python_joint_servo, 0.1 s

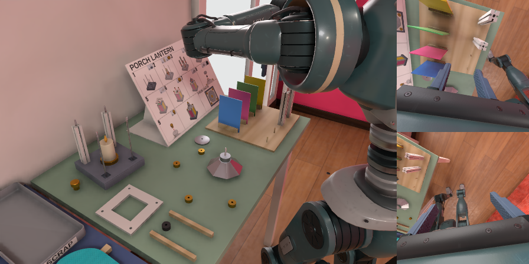R joints 92 53 -62 120 -73 115 -109, 357 -215 383, 0 0 -100, 0 -100 0, 110. L joints 75 31 -76 101 -101 98 26, 451 108 208, 0 0 -100, -66 -75 0, 50. Torso joints 457. Base. Camera -458 493 614, 82 -12 -55, -15 -99 0
right.servo_j([1.607, 0.917, -1.084, 2.091, -1.277, 2.001, -1.898])
right.gripper.move(0.110)
left.servo_j([1.313, 0.549, -1.334, 1.758, -1.768, 1.710, 0.448])
left.gripper.move(0.050)
torso.move(0.457)
base.move(0.000, 0.000, 0.000)

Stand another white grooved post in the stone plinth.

left.servo_j([1.304, 0.491, -1.350, 1.714, -1.792, 1.693, 0.461])
